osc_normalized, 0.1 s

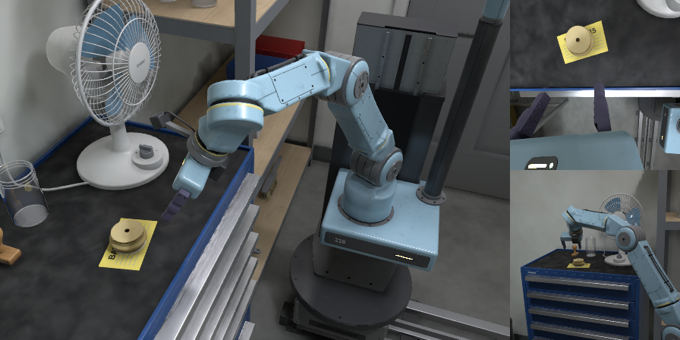R 584 -318 138, 8 -49 -87, -99 -16 0, 72. Base. Camera 1136 -7 668, -75 -24 -62, -32 95 2

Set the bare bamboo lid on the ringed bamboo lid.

done
